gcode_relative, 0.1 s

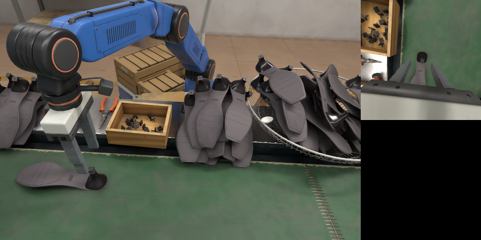R 650 -883 171, 2 2 -100, 70 -71 0, 68. Camera 1079 -984 633, -54 52 -66, 67 74 3

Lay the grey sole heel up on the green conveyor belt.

G91 G1 X-5.0 Y11.0 Z14.1 A0.0 B0.0 C0.0 S77.1
